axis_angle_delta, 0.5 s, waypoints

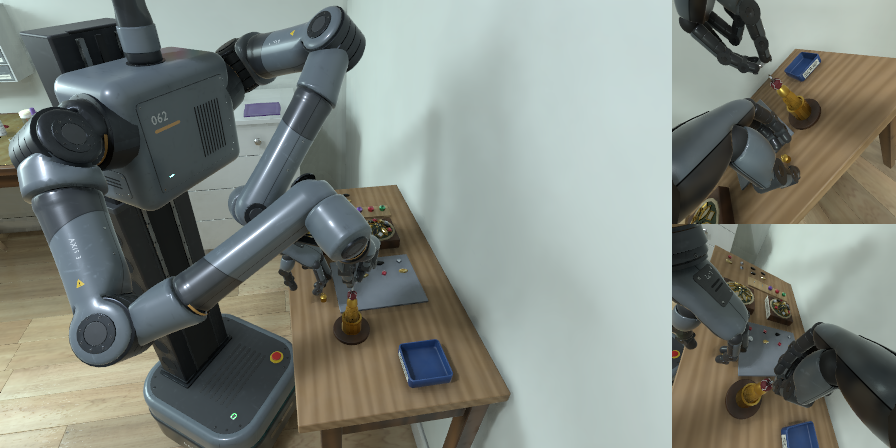R 494 -25 922, 0 0 -100, -7 100 0, 4, tips 17 37 123, 24 58 124, 6 57 124, -13 42 57. L 379 -16 838, 0 0 -100, -94 -35 0, 33, tips 17 -22 123, 26 -72 124, 6 -72 125, -13 -40 67. Base. Camera 709 -512 1441, -37 72 -59, 89 45 0

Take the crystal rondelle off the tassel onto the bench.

right position: 0.7 -8.4 2.8; rotation: 0.01 -0.04 1.00 7.9; gripper: 0.0; thumb: 0.2 1.2 -0.4; index: -0.1 -0.7 -0.2; middle: 0.0 -0.5 -0.2; ring: 0.0 0.1 -0.1
left position: 2.5 -0.1 10.0; rotation: -0.09 -0.09 0.99 1.6; thumb: 0.0 0.0 0.0; index: 0.0 0.0 0.0; middle: 0.0 -0.1 0.0; ring: 0.0 0.0 0.0
